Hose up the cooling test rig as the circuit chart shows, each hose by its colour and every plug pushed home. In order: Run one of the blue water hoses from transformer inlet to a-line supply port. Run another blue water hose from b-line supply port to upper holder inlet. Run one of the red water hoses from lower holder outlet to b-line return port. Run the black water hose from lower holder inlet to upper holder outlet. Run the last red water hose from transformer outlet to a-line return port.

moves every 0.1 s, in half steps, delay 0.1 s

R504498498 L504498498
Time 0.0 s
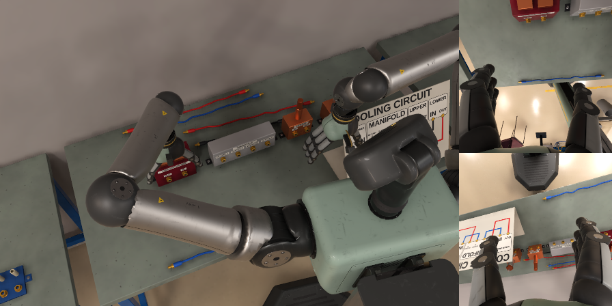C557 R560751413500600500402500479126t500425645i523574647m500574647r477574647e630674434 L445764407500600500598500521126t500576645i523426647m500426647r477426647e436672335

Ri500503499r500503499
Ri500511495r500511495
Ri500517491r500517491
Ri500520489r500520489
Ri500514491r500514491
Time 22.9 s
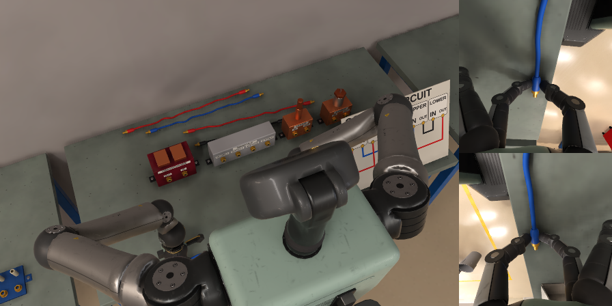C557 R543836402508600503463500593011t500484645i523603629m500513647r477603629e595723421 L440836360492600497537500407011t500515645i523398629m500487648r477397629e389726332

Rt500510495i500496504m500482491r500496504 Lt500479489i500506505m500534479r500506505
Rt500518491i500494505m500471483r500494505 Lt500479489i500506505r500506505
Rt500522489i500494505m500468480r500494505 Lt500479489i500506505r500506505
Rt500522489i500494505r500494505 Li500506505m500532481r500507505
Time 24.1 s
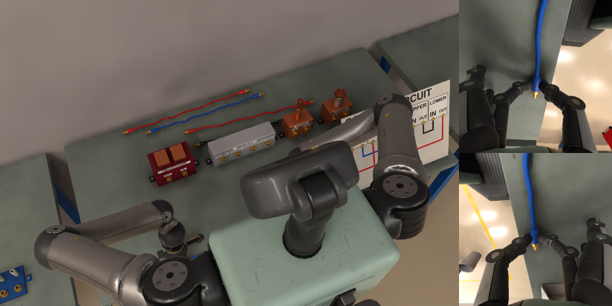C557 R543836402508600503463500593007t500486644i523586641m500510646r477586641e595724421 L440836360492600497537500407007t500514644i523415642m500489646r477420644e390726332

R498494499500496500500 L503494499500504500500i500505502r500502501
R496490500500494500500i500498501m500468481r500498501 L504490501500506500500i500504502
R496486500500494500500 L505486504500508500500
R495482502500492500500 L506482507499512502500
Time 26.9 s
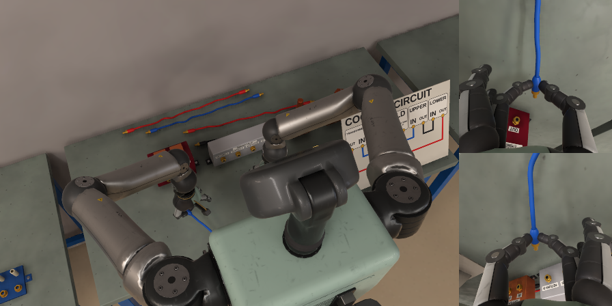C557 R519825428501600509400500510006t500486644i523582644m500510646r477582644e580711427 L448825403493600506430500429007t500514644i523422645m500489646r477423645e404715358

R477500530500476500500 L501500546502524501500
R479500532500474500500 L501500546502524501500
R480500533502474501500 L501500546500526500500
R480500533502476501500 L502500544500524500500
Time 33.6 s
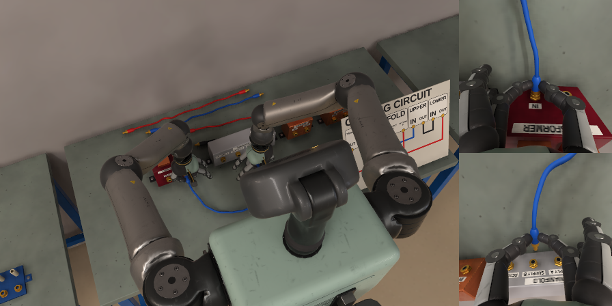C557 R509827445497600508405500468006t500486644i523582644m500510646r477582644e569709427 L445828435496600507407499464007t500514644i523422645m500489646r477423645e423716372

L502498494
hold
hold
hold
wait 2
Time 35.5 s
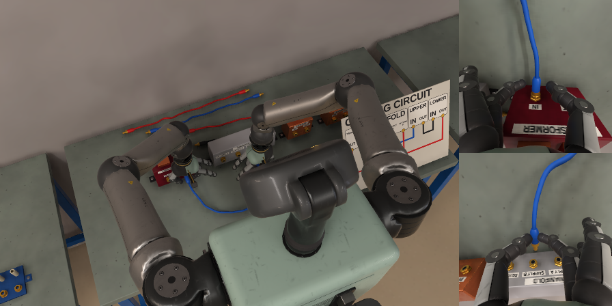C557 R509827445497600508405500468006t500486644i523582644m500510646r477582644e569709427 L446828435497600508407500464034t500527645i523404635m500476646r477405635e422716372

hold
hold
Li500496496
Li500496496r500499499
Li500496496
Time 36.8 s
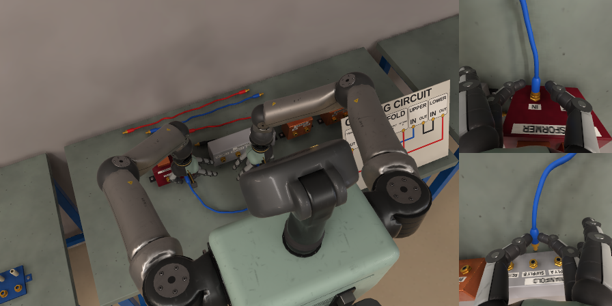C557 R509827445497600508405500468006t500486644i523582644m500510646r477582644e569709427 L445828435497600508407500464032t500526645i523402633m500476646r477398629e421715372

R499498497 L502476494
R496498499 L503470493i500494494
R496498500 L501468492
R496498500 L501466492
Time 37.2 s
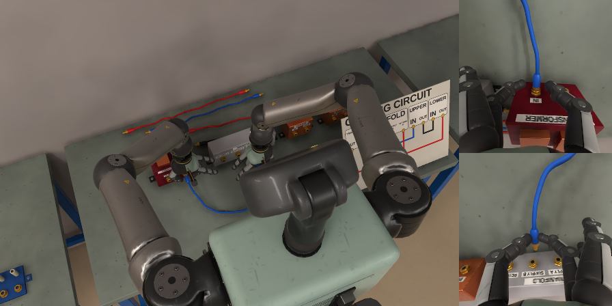C557 R509827445497600508405500468006t500486644i523582644m500510646r477582644e568709427 L446824434497600509407500464032t500526645i523402633m500476646r477398629e420713371

R494496500 L503464493i500496496
R492498499 L497466490499496502500
R489498500500498500500 L494464487500492500500
R486500503 L487462484500486500500
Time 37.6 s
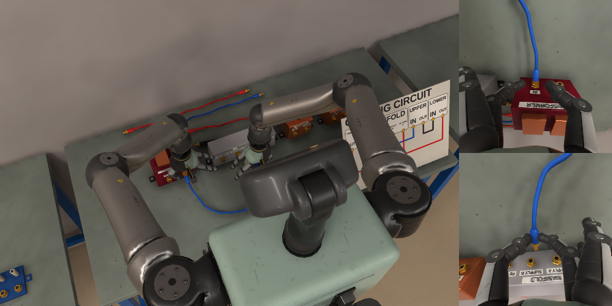C557 R507827446497600508405500468006t500486644i523582644m500510646r477582644e567709427 L446817433496600508407500463032t500526645i523401632m500476646r477398629e417709370

R483500504500498500500 L481462482500480500500
R480500503500496500500 L474462479500476500500i500496496
R478500502502496501500 L468462479500472500500
R478500502502496501500 L465464475498466499500e477480482
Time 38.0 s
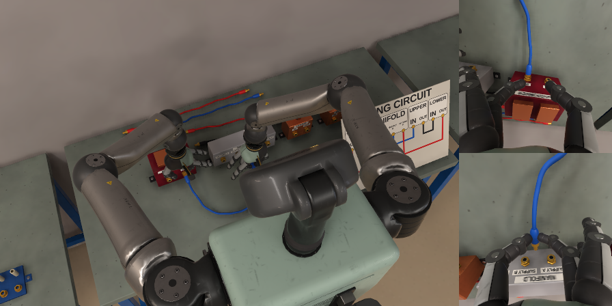C557 R504827447497600508406500466006t500486644i523582644m500510646r477582644e563710427 L442808429495600508413500451032t500526645i523402633m500476646r477398629e411705366

R476500501500494500500 L463466475498464499500
R476500501500494500500 L464468477500466500500i500496496
R478500502500496500500 L468474479500470500500
R484500502 L478480485499478502500
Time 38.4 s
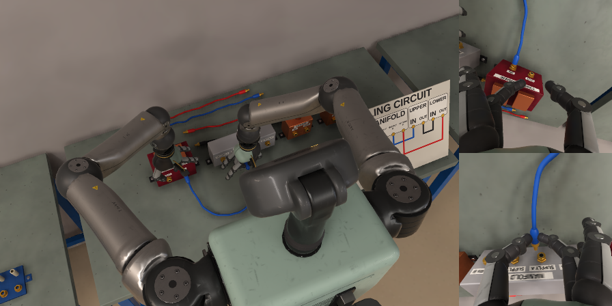C557 R498828448497600508407500463006t500486644i523582644m500510646r477582644e558711426 L434801425494600507429500430032t500526645i523402633m500476646r477398629e404701361

R492500499500498500500 L488484491499488502500
L495490496500494500500i500496496
R503498499
hold
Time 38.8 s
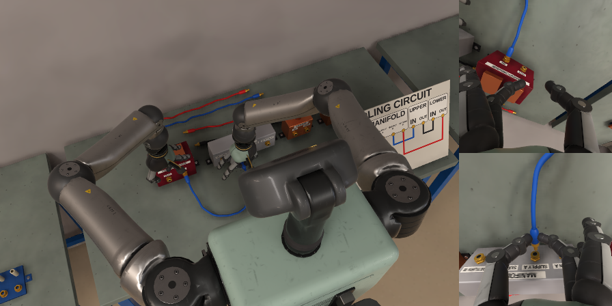C557 R495828448497600508408500461006t500486644i523582644m500510646r477582644e555711425 L430798423493600506437500422032t500526645i523402633m500476646r477398629e402699359

hold
R503498499 Li500496496
R503496503
R502496507500498500500
R501498509
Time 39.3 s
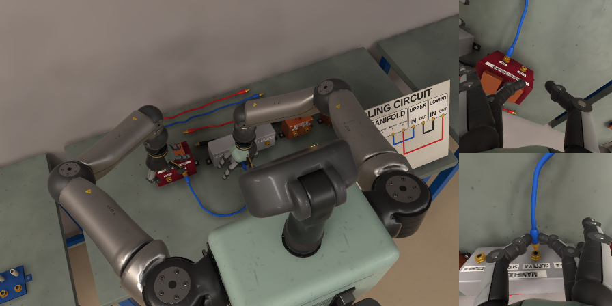C557 R495828449497600508408500461006t500486644i523582644m500510646r477582644e555711425 L430798423493600506437500422032t500526645i523403634m500476646r477398629e402700359

R500500506
R500498506 Li500496496
R498496506
R498496506
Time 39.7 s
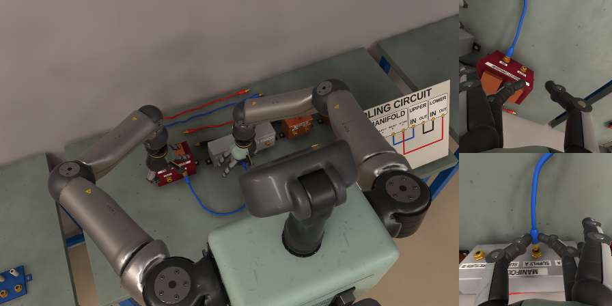C557 R495828451497600508408500461006t500486644i523582644m500510646r477582644e555712425 L430798423493600506437500422032t500526645i523403634m500476646r477398629e402700359

R500498506
R500500504
R500498506 Li500496497
R500496506
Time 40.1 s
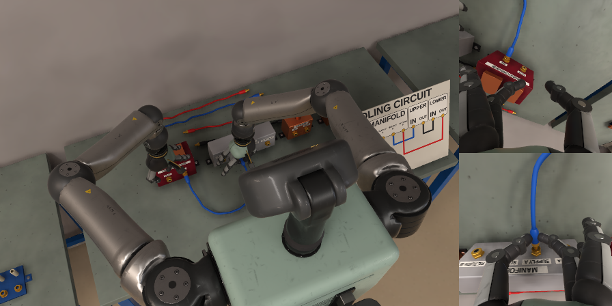C557 R494828453497600508408500460006t500486644i523582644m500510646r477582644e553712424 L430798423493600506437500422032t500526645i523403634m500476646r477398629e402700359

R497496507
R498496510 Li500496496
R498496510
R497498512 Li500496497
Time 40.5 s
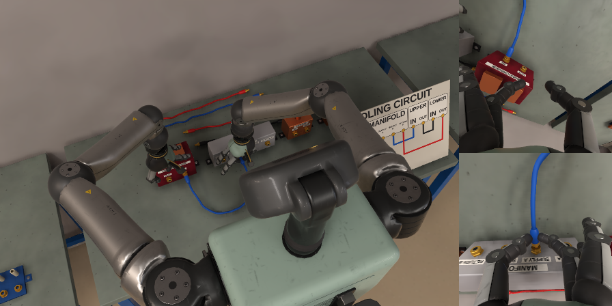C557 R494828454497600507408500460006t500486644i523582644m500510646r477582644e552712424 L430798422493600506437500422032t500526645i523400632m500476646r477398629e402700359

R497498514
R496496516
R495496517
hold
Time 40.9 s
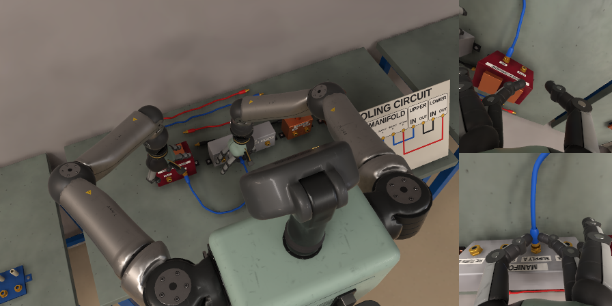C557 R494828455497600507408500460006t500486644i523582644m500510646r477582644e551713424 L430798422493600506437500422032t500526645i523397629m500476646r477398629e402700359

hold
hold
R500496506
R500498504
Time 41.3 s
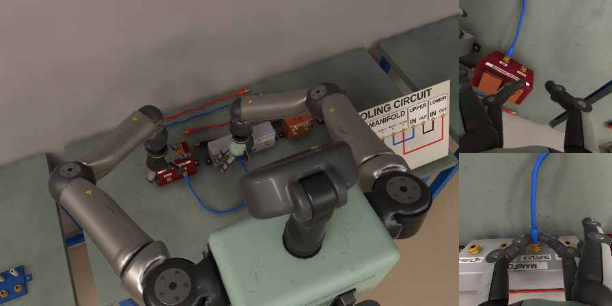C557 R493828455497600507408500460006t500486644i523582644m500510646r477582644e551713424 L430798422493600506437500422032t500526645i523397629m500476646r477398629e402700359

R501498503
R503498499
hold
hold
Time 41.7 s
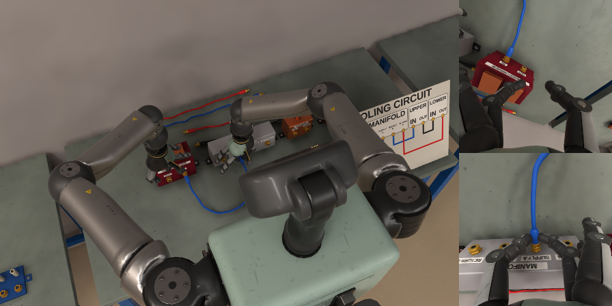C557 R493828455497600508408500461006t500486644i523582644m500510646r477582644e551713424 L430798423493600506437500422032t500526645i523397629m500476646r477398629e402700359

hold
hold
hold
R503498499
hold
R503498497
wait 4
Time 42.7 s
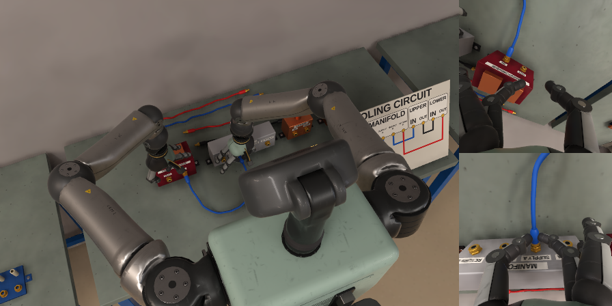C557 R493828455497600508408500461006t500486644i523582644m500510646r477582644e552713424 L430798423493600506437500422032t500526645i523397629m500476646r477398629e402700359

hold
hold
R504498495
hold
R505498493
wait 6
R503498497500500500500
hold
hold
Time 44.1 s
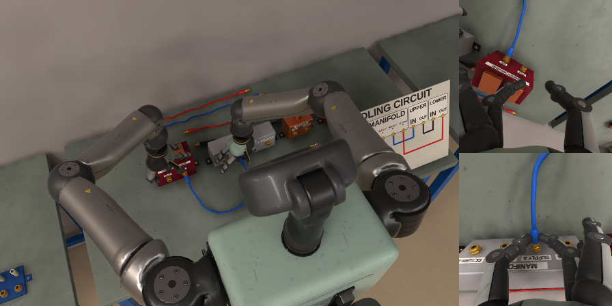C557 R493828455497600508408500461006t500486644i523582644m500510646r477582644e552712424 L430798423493600506437500422032t500526645i523397629m500476646r477398629e402699359

hold
R503498499
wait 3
Rt500515493i500499500m500477488r500499500
Rt500504498m500493497
Rt500499500i500501500m500501500r500501500
Ri500501500r500501500
Rt500499500
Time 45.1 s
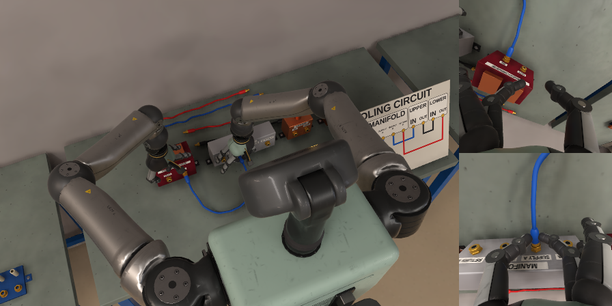C557 R494828455497600508408500461009t500486644i523581644m500512647r477581644e552712424 L430798423493600506437500422032t500526645i523397629m500476646r477398629e402700359

Rt500499500m500500499
Rt500496500m500502500
Rt500491500i500508495m500508499r500508495
R501498496t500490501i500514491m500512500r500514491
Rt500493501i500515490m500509500r500515490
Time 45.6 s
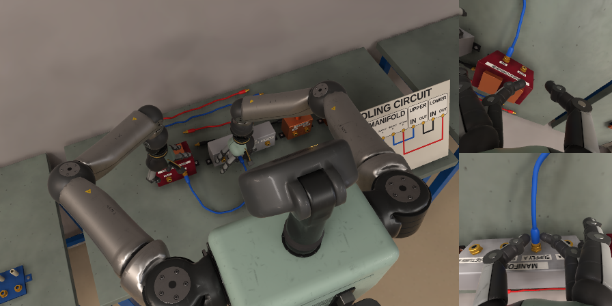C557 R494828455497600508408500461019t500480644i523585642m500517646r477585642e552713424 L430798423493600506437500422032t500526645i523397629m500476646r477398629e402700359

Ri500511492m500504500r500511492
Rt500499500i500508493r500508493
Ri500506495r500506495
hold
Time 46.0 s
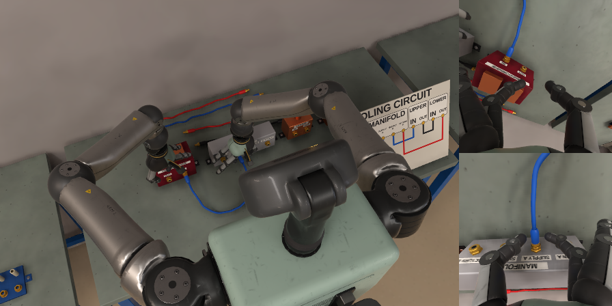C557 R493828455497600508408500461030t500475645i523599632m500523646r477599632e552712424 L430798423493600506437500422032t500526645i523397629m500476646r477398629e402700359

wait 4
R503498497
hold
R503498499
Ri500500499r500500499
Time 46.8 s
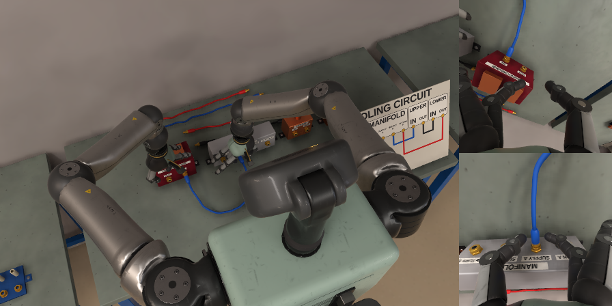C557 R494828455497600508408500461030t500475645i523602630m500523646r477602630e552712424 L430798423493600506437500422032t500526645i523397629m500476646r477398629e402700359

hold
R504494495i500501499r500501499 L501498496
R506490491i500504496r500504496 L500498494500498500500
R506482491i500504496r500504496 L498496495500496500500
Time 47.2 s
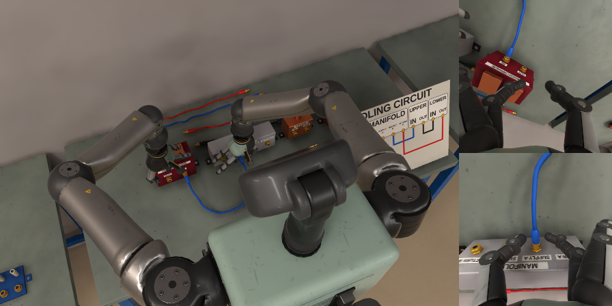C557 R494827454497600508408500460030t500475645i523600632m500523646r477600632e553712424 L430798422493600506438500422032t500526645i523397629m500476646r477398629e402700359

R505474493 L496496499500494500500
R503464493i500502498r500502498 L494496500500492500500
R502458490 L490496498500490500500
R502456494 L486496499500486500500
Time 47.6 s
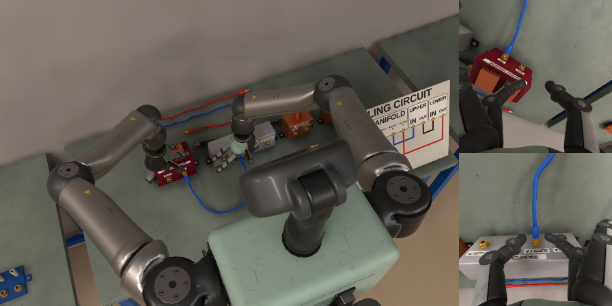C557 R494821453497600508408500461030t500475645i523600632m500523646r477600632e555709425 L428798422493600505442500419032t500526645i523397629m500476646r477398629e401700358

R503456499500502500500 L485496500500482500500e505494509
R507458503500510500500 L487494501500482500500e507484509
R516460504498518499500 L487494501500482500500
R519462505498526499500 L486496499499480502500
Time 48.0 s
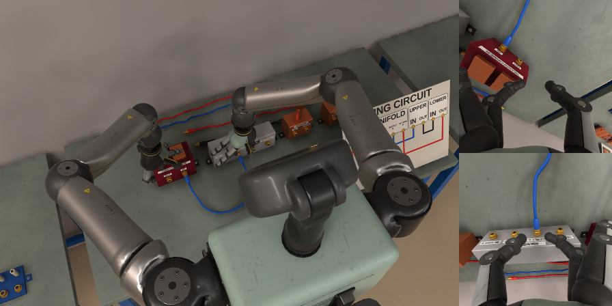C557 R495812453497600509406500465030t500475645i523599632m500523646r477599632e558703427 L425797423492600504453500412032t500526645i523397629m500476646r477398629e401698358

R520466508500530500500 L483496500500478500500
R522470511500534500500 L483496500502480501500
R522474511500536500500 L483496500500480500500
R520478508500534500500e506492500 L485496500500480500500e506492507
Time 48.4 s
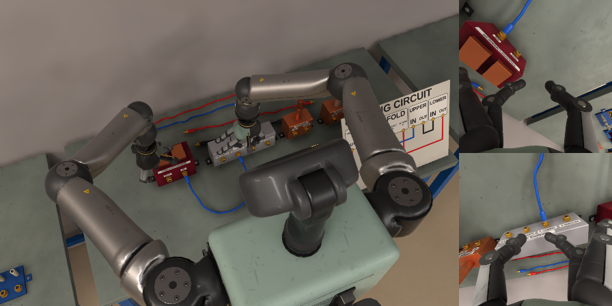C557 R500805456499600508401500489030t500475645i523599632m500523646r477599632e563700427 L421797423491600503467500406032t500526645i523397629m500476646r477398629e401698358

R519480505500534500500 L487496501500482500500e509484510
R516484504500530500500 L488494504500482500500
R512484507500530500500 L486496503500482500500
R512486507500530500500 L487498501500482500500e507496509
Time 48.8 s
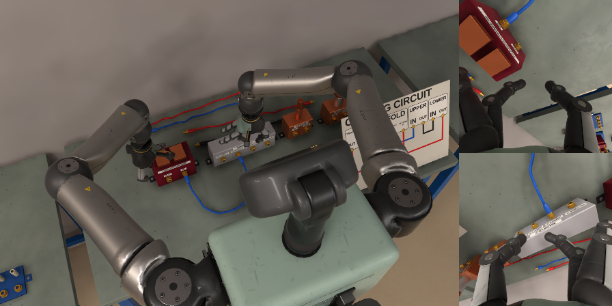C557 R503801457501600508401500513030t500475645i523599632m500523646r477599632e565699428 L417796424491600501481500402032t500526645i523397629m500476646r477398629e402696359

R510486506500528500500 L487496499500482500500
R510488506500528500500 L489496500501484503500e507492509
R512488507500528500500 L489498500501484503500
R512488507500528500500e492488499 L488494502500484500500
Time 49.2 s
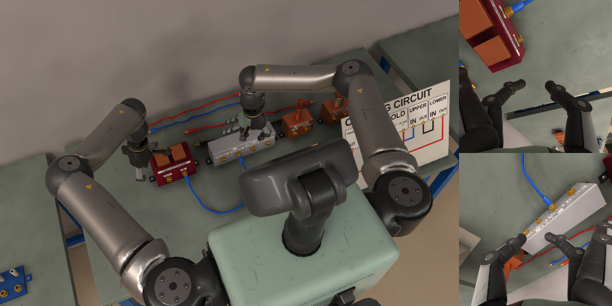C557 R505799460503600508406500535030t500475645i523599632m500523646r477599632e566698428 L414796425491600500494500400032t500526645i523397629m500476646r477398629e402695359

R510490506500528500500 L489498500500484500500e508504507
R508488507500530500500 L487498499500484500500
R510490508500530500500e487494499 L487496499500484500500e504504506
R509492510500530500500e484488498 L489496500500484500500
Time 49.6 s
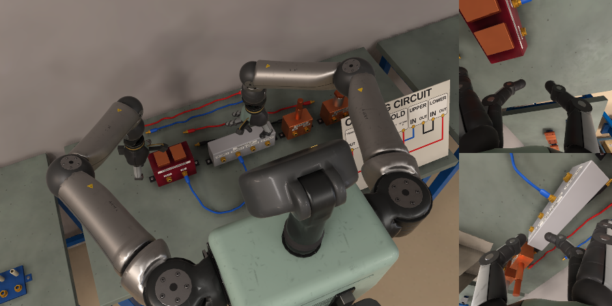C557 R507797462504600507417500556030t500475645i523599632m500523646r477599632e566697428 L411796425491600499507500400032t500526645i523397629m500476646r477398629e403694360

R505492509500528500500 L489498500500484500500
R506492507500528500500 L492498499500486500500
R508494507500528500500 L492496499500486500500
R508494507500526500500e487496499 L494496500502488501500e508498507
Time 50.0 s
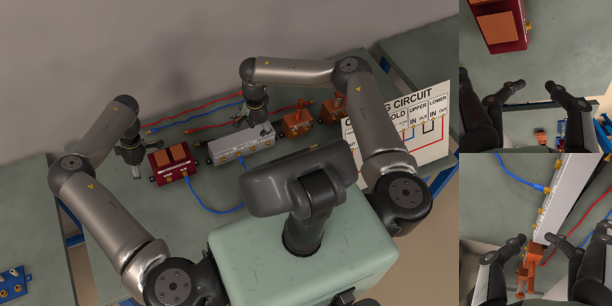C557 R508795464506600506431500572030t500475645i523599632m500523646r477599632e565695428 L409795426491600498518499402032t500526645i523397629m500476646r477398629e403695360

R507496505500522500500e482486497 L494498498502490501500
R505496504500518500500 L494498498500492500500e509494510
R501498503500514500500 L497498497500492500500
R501498503500510500500 L500496500500494500500
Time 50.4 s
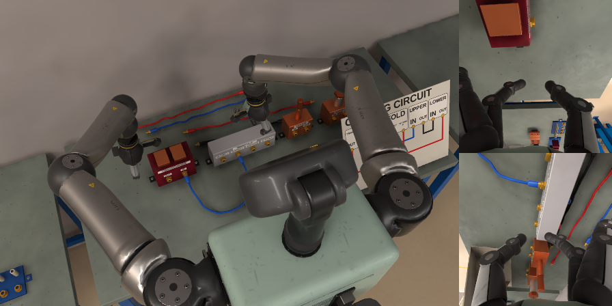C557 R509795466507600504444500583030t500475645i523599632m500523646r477599632e563693428 L407795426491600498526500403032t500526645i523397629m500476646r477398629e403694360

R504500500500506500500 L499500497
R503498499502504501500 L499498497
hold
hold
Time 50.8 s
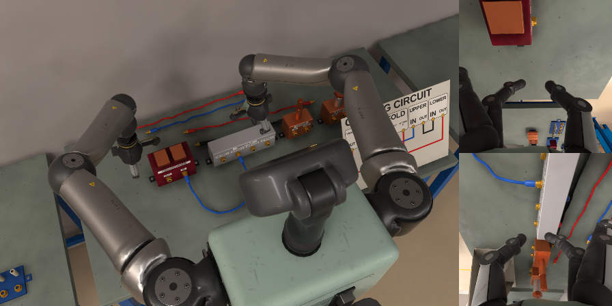C557 R509795466507600504448500585030t500475645i523599632m500523646r477599632e563694428 L406795426492600497528500404032t500526645i523397629m500476646r477398629e404694360

hold
B502499500
B508496500
B517492500
B525488500
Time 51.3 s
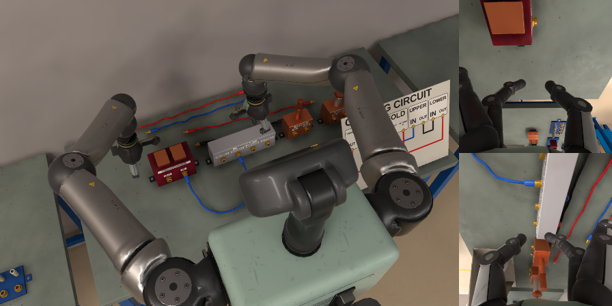C557 R509794467507600505447499585030t500475645i523599632m500523646r477599632e563694429 L406795427492600498528500404032t500526645i523397629m500476646r477398629e404694362

R504504506498500499500 B532484500
B537481500
B541480499
R503498497 B543479499
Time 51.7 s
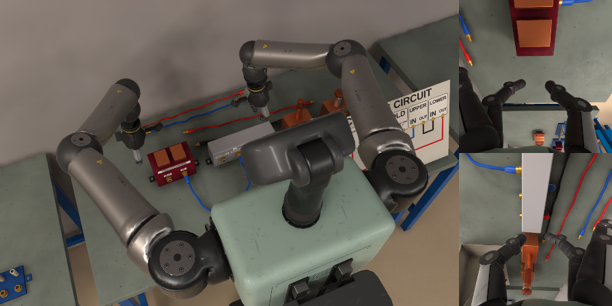C557 R511795483507600504447500585030t500475645i523599632m500523646r477599632e563694444 L408795443492600497528500404032t500526645i523397629m500476646r477398629e406694377

B545478500
B544478500
B542479500
B538481500
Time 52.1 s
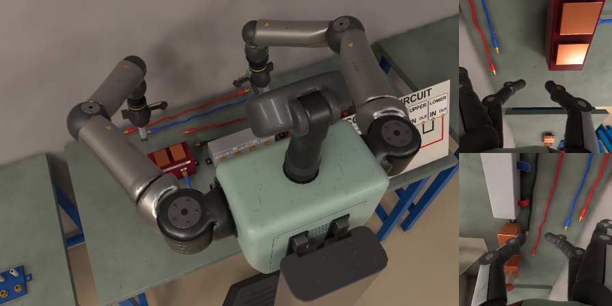C557 R513795504507600504447500585030t500475645i523599632m500523646r477599632e566694465 L410795464491600497528500404032t500526645i523397629m500476646r477398629e407694399

B533484500
B526488499
B519491499
B511494500
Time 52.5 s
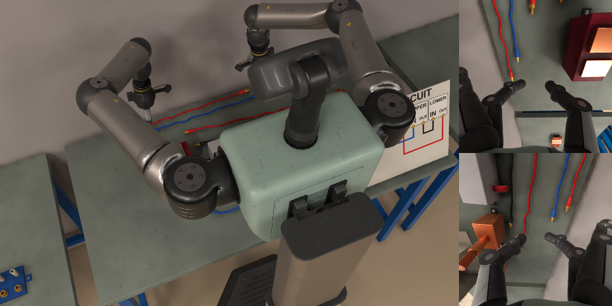C557 R515795522507600504448501585030t500475645i523599632m500523646r477599632e567694482 L412795482491600497528499404032t500526645i523397629m500476646r477398629e408694415

hold
hold
B500500500
R501506498e487512499 L501506498e509512510
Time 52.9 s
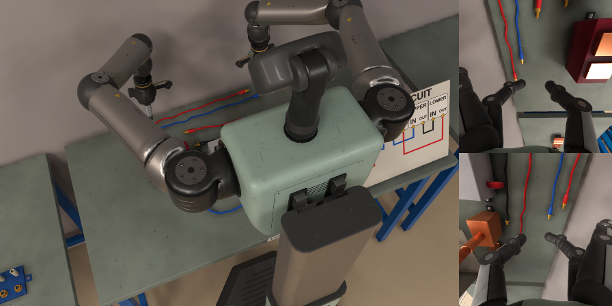C557 R515795524507600504448500585030t500475645i523599632m500523646r477599632e568693485 L412795484491600497528500404032t500526645i523397629m500476646r477398629e408694418

R501520503e490524498 L501520503e510524508
R502536501e492538499 L501534503e508538507
R501544498e492548499 L503544499e506548507
R501548496e492552499 L501548496e506550507
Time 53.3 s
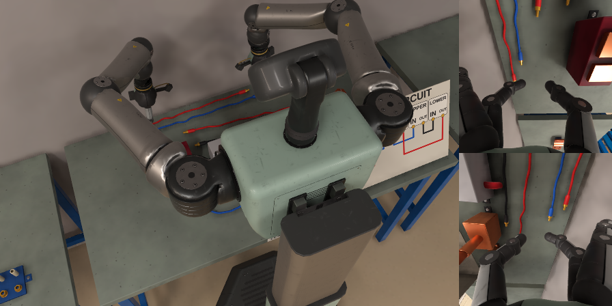C557 R515799524507600504448500585030t500475645i523599632m500523646r477599632e567698485 L412800484492600497528499404032t500526645i523397629m500476646r477398629e409698419

R502548494e492552499 L502548494e506552507
R502542494e492546499 L501542496e506548507
R503540499e492544499 L501538496e506546507
R503534499e492540499 L503532499e506538507
